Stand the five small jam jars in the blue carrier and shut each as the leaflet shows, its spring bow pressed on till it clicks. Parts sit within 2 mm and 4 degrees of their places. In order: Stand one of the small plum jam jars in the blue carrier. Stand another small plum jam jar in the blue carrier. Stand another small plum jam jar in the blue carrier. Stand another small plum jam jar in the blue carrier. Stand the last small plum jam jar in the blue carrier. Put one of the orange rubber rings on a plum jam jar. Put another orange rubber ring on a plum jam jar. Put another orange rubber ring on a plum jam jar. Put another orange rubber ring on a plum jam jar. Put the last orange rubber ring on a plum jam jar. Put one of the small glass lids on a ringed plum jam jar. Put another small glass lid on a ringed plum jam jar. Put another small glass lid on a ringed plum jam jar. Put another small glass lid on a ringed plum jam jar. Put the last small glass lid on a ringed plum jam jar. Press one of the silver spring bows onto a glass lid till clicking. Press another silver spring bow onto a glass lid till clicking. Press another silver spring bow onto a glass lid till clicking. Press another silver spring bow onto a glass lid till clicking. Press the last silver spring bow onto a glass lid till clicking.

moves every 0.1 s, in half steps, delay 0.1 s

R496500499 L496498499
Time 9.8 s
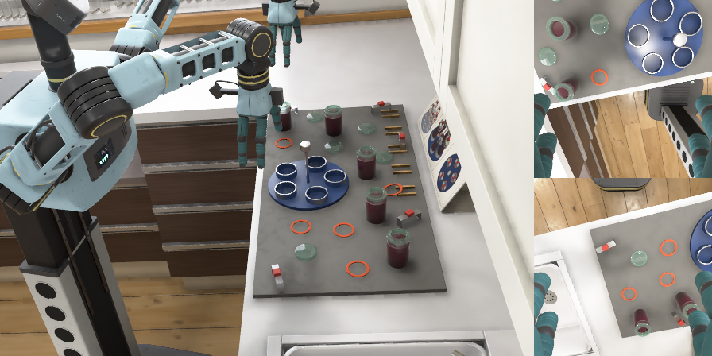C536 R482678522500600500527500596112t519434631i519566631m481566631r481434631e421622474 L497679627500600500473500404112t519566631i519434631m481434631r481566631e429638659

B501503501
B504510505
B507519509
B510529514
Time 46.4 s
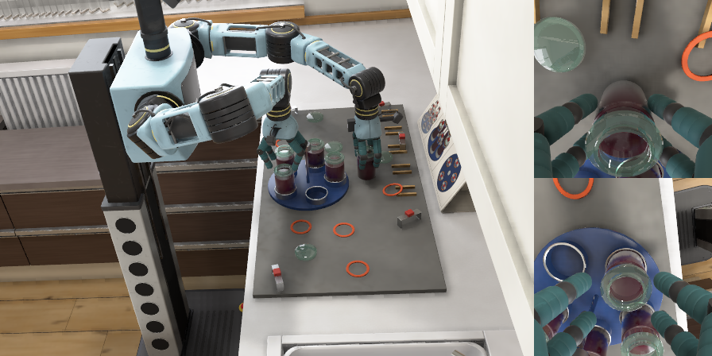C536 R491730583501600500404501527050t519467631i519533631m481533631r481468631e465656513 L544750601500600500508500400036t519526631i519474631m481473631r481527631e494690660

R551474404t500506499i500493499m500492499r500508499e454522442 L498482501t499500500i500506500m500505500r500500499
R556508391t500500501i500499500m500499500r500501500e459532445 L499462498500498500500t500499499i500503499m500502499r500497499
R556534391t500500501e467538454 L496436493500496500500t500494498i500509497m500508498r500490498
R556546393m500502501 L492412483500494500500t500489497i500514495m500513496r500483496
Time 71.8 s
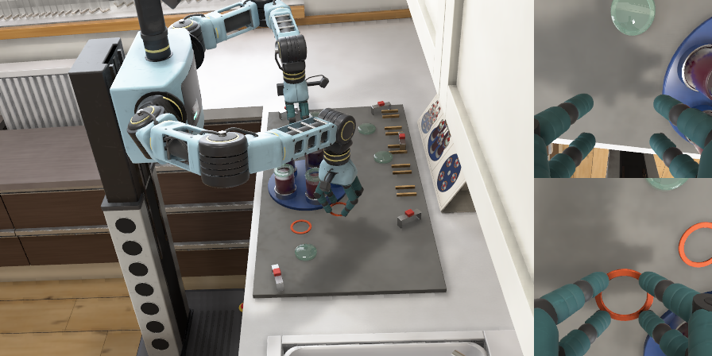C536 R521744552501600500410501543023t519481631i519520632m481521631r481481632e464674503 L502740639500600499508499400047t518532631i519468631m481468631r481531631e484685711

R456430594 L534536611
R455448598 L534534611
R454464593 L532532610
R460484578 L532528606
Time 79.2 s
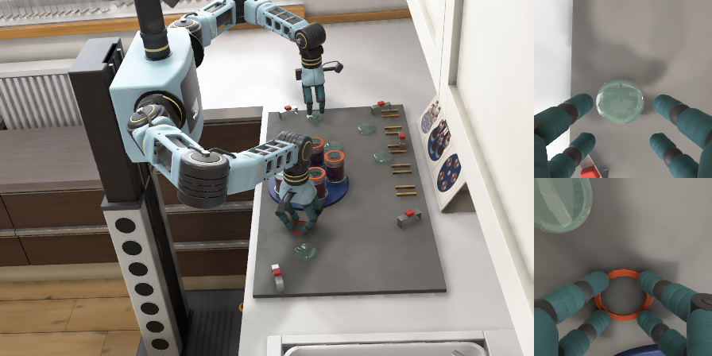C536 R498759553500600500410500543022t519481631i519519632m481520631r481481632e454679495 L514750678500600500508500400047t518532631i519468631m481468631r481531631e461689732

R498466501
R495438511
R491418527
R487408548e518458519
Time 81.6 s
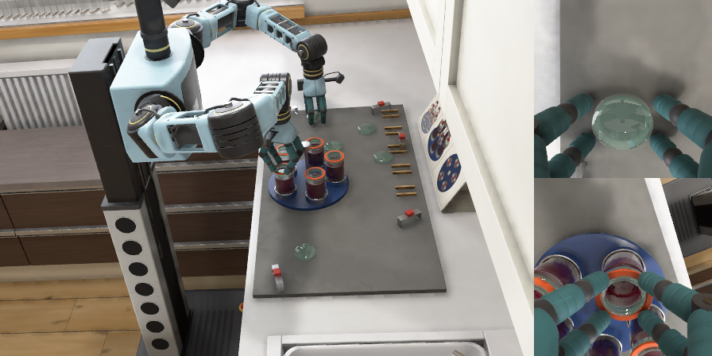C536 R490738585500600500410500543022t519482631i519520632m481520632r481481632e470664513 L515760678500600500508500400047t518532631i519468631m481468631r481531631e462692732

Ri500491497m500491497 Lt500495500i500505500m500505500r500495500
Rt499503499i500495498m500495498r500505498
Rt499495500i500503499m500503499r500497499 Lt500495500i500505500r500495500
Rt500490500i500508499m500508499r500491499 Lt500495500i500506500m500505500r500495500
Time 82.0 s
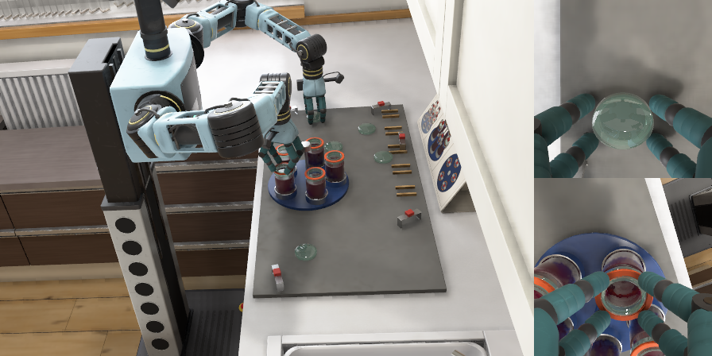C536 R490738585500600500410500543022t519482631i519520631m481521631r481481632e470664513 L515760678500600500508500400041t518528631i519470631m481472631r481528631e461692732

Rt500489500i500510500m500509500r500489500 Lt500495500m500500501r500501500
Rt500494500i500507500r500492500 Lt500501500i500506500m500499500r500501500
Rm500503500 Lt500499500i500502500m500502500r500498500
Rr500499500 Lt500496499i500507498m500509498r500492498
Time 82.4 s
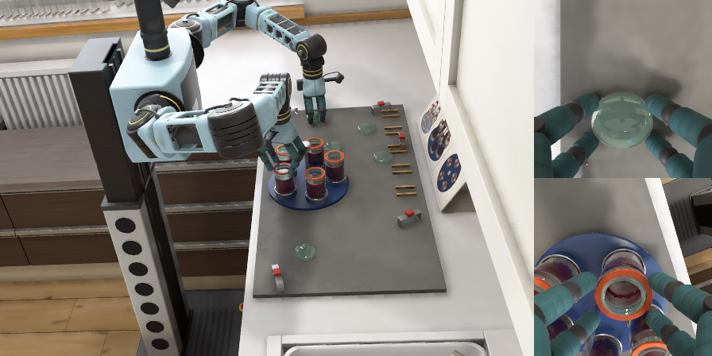C536 R490738585500600500410500543042t519471631i519529631m481529631r481471631e470664514 L515760678500600500508500400036t518526631i519473632m481472631r481527631e462692732

R499496498 Lt500494499
R500482494 Li500507498
R500468484 L499498498t500496499i500505499m500506499r500494499
R505468452e462496463 L497484495i500506499m500507499
R512482418t500497500i500503500m500503500r500497500e444510439 L495466488t500497499i500504499m500505499r500496499
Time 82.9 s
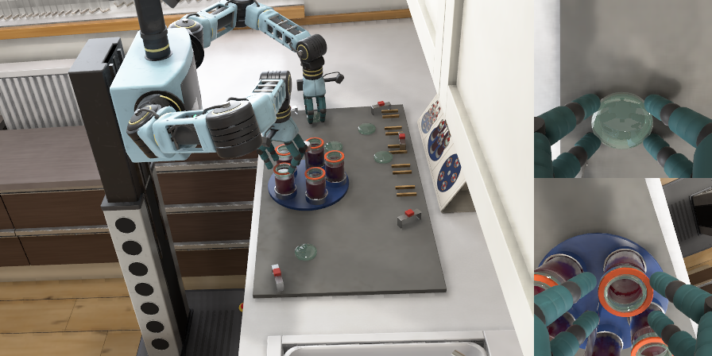C536 R490735584500600500410500543042t519471631i519529631m481529631r481471631e469664512 L515760678500600500508500400034t519524631i519474631m481473631r481526631e462692732

R517504391e429528425 L487452463
R516520378e423540425 L478446436
R517534374 L468446411r500495499
R519540375 L465448397
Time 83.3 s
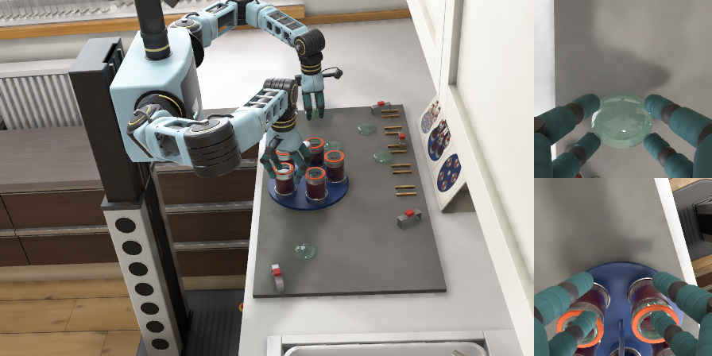C536 R493734568500600501410500543047t519469631i519531631m481531631r481469631e458668501 L513753673500600500508500400034t519525631i519474631m481473631r481526631e463690731

R518546379 L463452393i500506499m500506499r500494499
R518548380 L461454390t500496500m500507499e567484443
R516548386 L459456390t500496499m500507498e568482433
R515548396 L458458387e568482423
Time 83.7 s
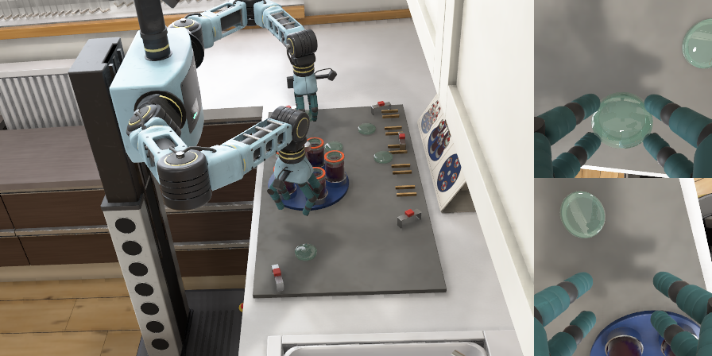C536 R497742547500600501410499543047t519468631i519532631m481532631r481468631e444677491 L507744655500600500508500400034t519525631i519474631m481473631r481526631e473688723

R512544416 L458460387e563480420
R508536438e481518495 L460464388
R503522466 L460466388
L460466388
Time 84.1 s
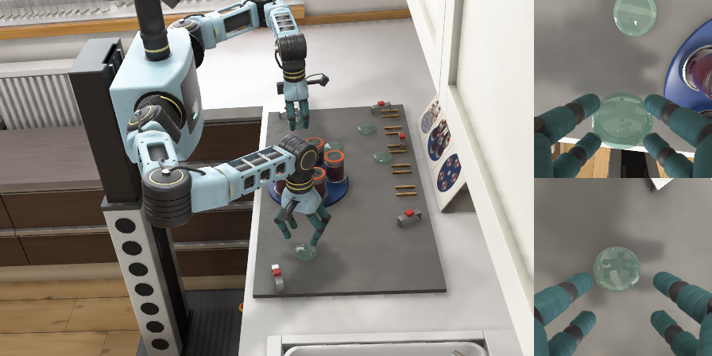C536 R499750530499600501410499543047t519468631i519532631m481532631r481468631e436682488 L499737632500600501508501400034t519524631i519474631m481473631r481526631e488683705

R499502498 L461472392
L463478401
L468484419
L477488440
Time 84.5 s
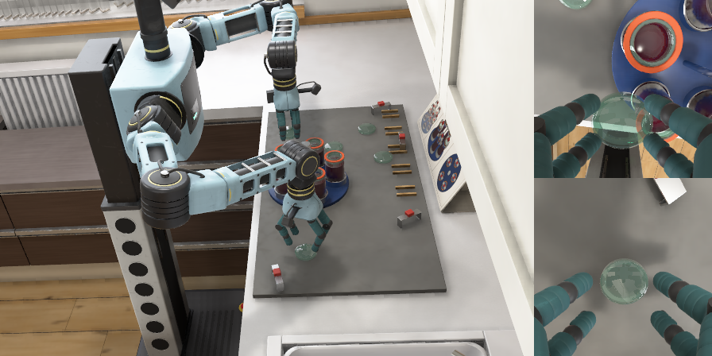C536 R500751529500600500410500543047t519468631i519532631m481532631r481468631e436682488 L494732615500600501508501400034t519524631i519474631m481473631r481526631e493681691

L487494465
Li500505499m500505499
Lt500497499i500504499r500495499
hold
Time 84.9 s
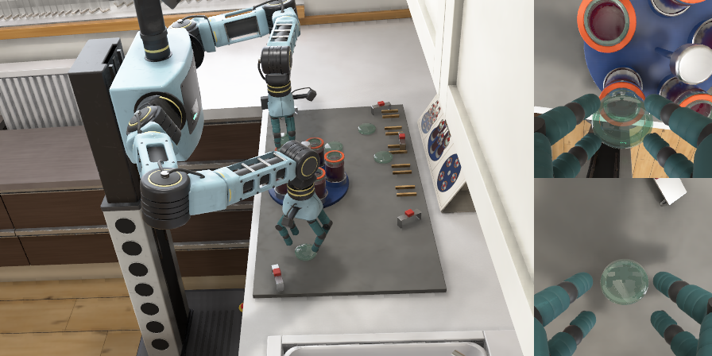C536 R500751529500600500410500543047t519468631i519532631m481532631r481468631e436682488 L491731606500600500508500400034t519524631i519474631m481473631r481526631e495680683

L498498501t500497500
hold
hold
R497498503 L499498504
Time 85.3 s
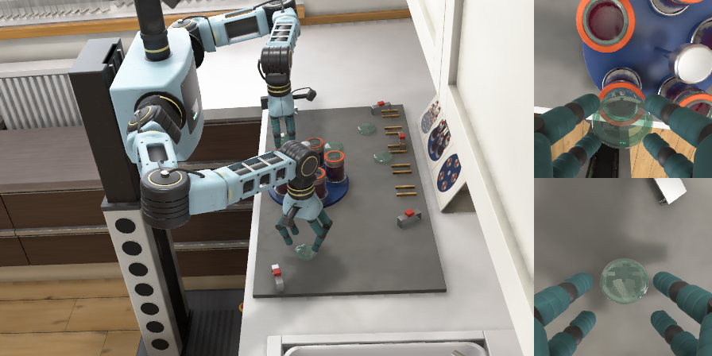C536 R500751529500600500410500543047t519468631i519532631m481532631r481468631e436682488 L491731606500600500508500400034t519525631i519474631m481473631r481526631e495680683

R498498506 L498500506
hold
hold
hold
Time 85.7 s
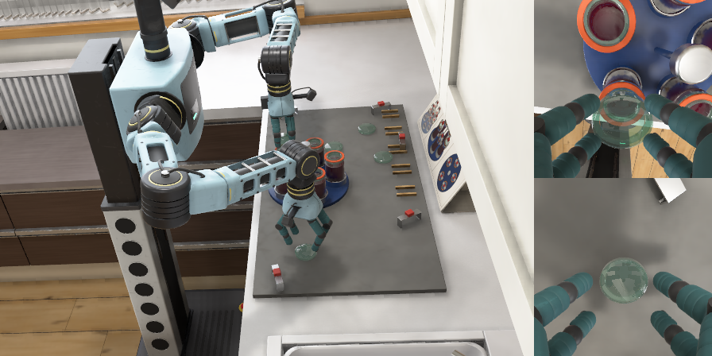C536 R500751529500600500410500543047t519468631i519532631m481532631r481468631e436682488 L491731607500600500508500400034t519524631i519474631m481473631r481526631e495680683

hold
R496522501 L499516502
R496544501 L499532502
R496552501 L499536502
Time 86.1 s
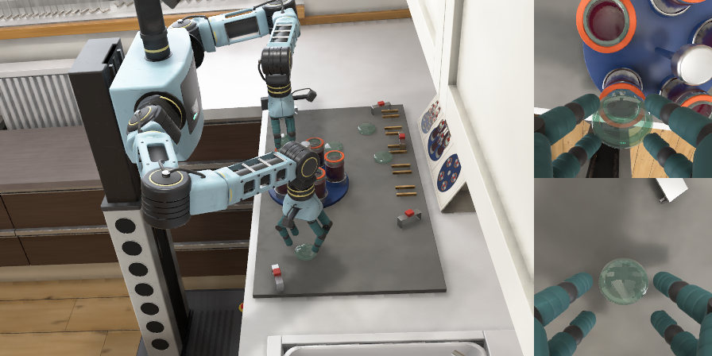C536 R499754529500600500410500543047t519468631i519532631m481532631r481468631e437683488 L491733607500600500508500400034t519524631i519474631m481473631r481526631e495681683

R497542503 L499528502
R497524503
L497506503
hold
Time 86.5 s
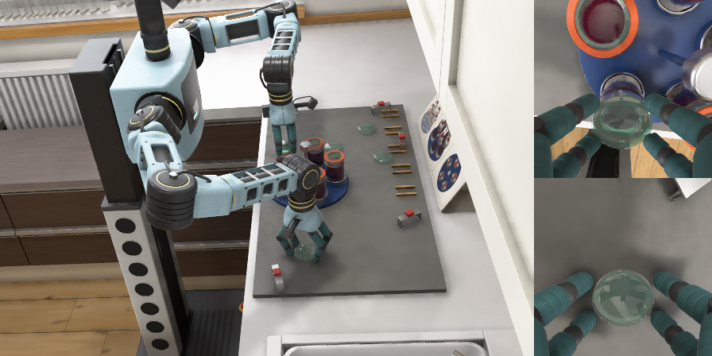C536 R499760529500600500410500543047t519469631i519532631m481532631r481468631e438683489 L491737607500600500508500400034t519524631i519474631m481473631r481526631e495683683

hold
hold
Rt500505500i500495500m500495500r500505500 Lt500498500i500502500m500502500r500498500
Lt501500500i500499500m500501500r500499500
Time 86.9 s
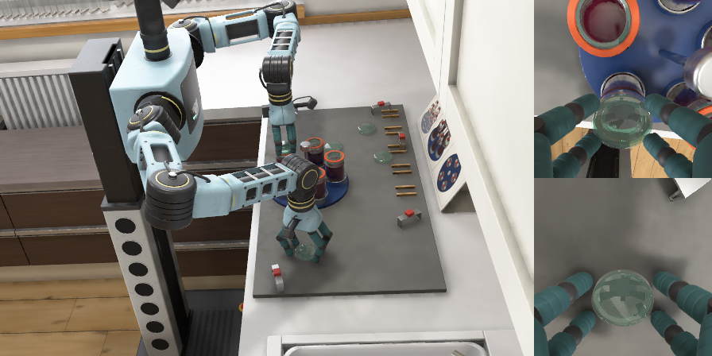C536 R499760529500600500410500543048t519468631i519532631m481532631r481468631e438683489 L491737607500600500508500400034t519525631i519474631m481473631r481526631e495683683

Rt500505500r500505500 Lt500502500i500498500m500498500r500502500
Rt500505500i500495500m500495500r500505500 Lt500504500i500496500m500496500r500504500
Rt500505500i500495500m500495500r500505500 Lt499507500i500494500m500494500r500506500
Rt500501500i500495500m500501500r500505500 Li500496500
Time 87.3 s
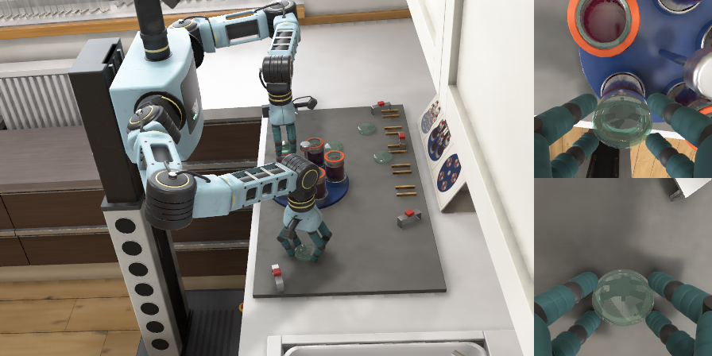C536 R499760529500600500410500543038t519473631i519527631m481527631r481473631e438683489 L491737607500600500508500400043t519529631i519470631m481470631r481529631e495683683

Rt500503499i500497499m500496499r500504499 Lm500498500r500503500
Rt500505498i500493498m500492498r500507498 Lr500501500
L498488501
Rt500504499 L498470501
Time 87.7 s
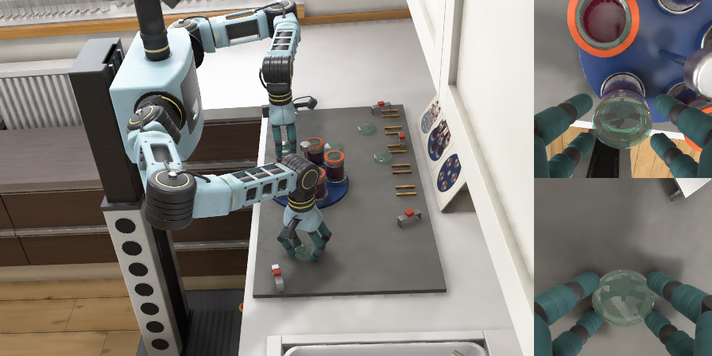C536 R499760529500600500410500543036t519474631i519526631m481526631r481474631e438683489 L491737607500600500508500400048t519532631i519468631m481467631r481532631e495683683

R497492503 L510452511500496500500
R497478503 L533440525500488500500
R495460519 L560448539500482500500
R490448543 L585474548500478500500
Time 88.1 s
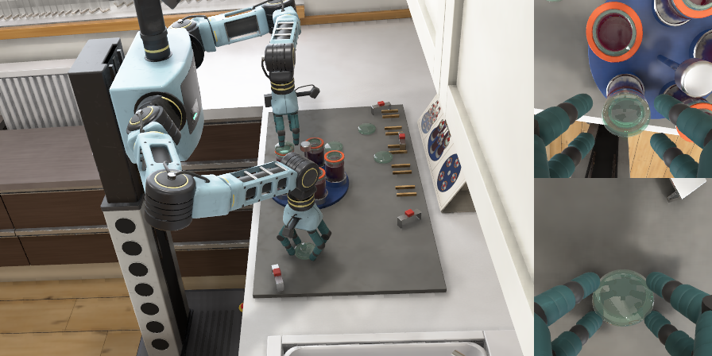C536 R499758529500600500410500543036t519474631i519526631m481526631r481474631e438683489 L495729609500600500512500401048t519532631i519468631m481467631r481532631e494680685

R488442569 L600500550501478498500
R485440587 L609522548501476498500
R482442597 L613532543501476498500
R481446601 L612540537501476498500
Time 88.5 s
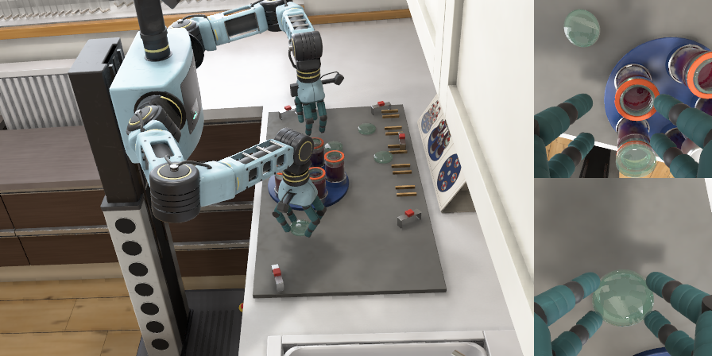C536 R497747543500600500410501543036t519474631i519526631m481526631r481474631e443679491 L515730618499600500527500404048t519532631i519468631m481467631r481532631e493681691

R478450604 L610546532501476498500
R480452606 L609550527501476498500
R479454608 L608554521501476498500
R479458608 L610554515501476496500
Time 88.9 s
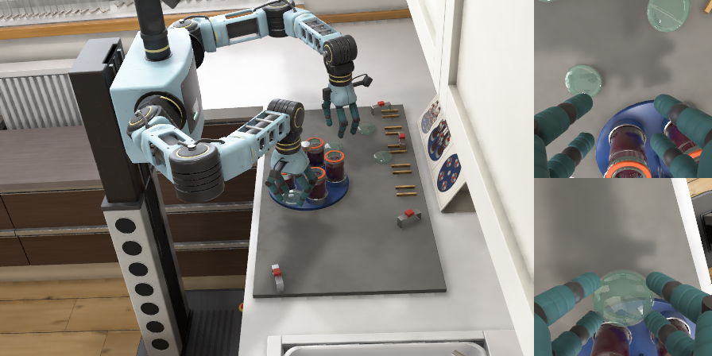C536 R494739559500600499410501543036t519474631i519526631m481526631r481474631e451674495 L532737622499600500539501408048t519532631i519468631m481467631r481532631e494684689

R480462606 L605556503501478496500
R479468602 L598554489499478496500
R482474588 L580546478499482496500
R485482571 L560534471499486496500
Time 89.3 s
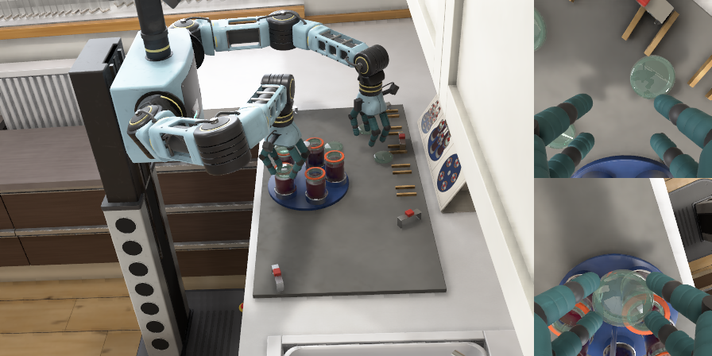C536 R491732579500600499410501543036t519474631i519526631m481526631r481474631e466666508 L553747622498600500553501415048t519532631i519468631m481467631r481532631e496689673

R489488549 L534522474502490494500
R493494527 L515510483
hold
L499500498
